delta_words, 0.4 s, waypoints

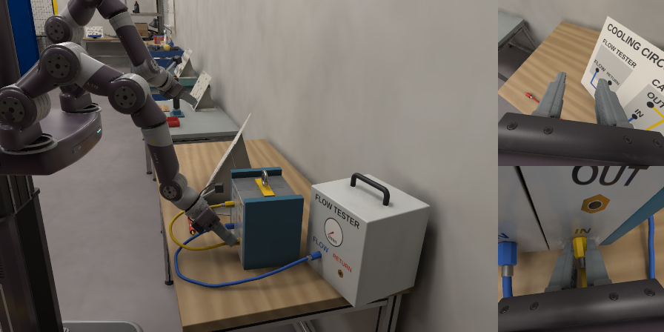R -38 616 984, 71 70 -7, 20 -30 -93, 17. L -220 315 1483, 50 55 67, 63 30 -71, 42. Base. Camera 674, 1 37 93, 100 -2 0

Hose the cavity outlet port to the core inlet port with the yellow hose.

R left 1 tipaway 0 open 25 L left 5 down 7 away 11 ccw 2 tipright 1 B500500500
